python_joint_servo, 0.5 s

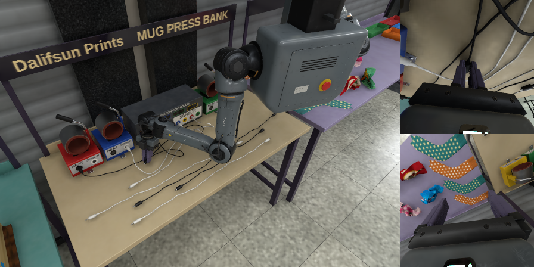R joints 134 -11 121 75 84 47 -144, 541 -374 1302, 0 0 -100, 0 100 0, 94. L joints -15 2 51 107 -8 -98 96, 180 583 828, -18 17 -97, -68 -73 0, 13. Torso joints 496. Base. Camera -694 587 1730, 71 -22 -66, -30 -95 0
right.servo_j([2.340, -0.197, 2.119, 1.306, 1.467, 0.813, -2.507])
right.gripper.move(0.094)
left.servo_j([-0.268, 0.043, 0.883, 1.867, -0.146, -1.715, 1.675])
left.gripper.move(0.013)
torso.move(0.496)
base.move(0.000, 0.000, 0.000)

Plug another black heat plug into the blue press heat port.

right.servo_j([2.339, -0.198, 2.119, 1.308, 1.466, 0.811, -2.509])
left.servo_j([-0.202, -0.003, 1.038, 1.981, -0.299, -1.756, 1.357])
left.gripper.move(0.000)
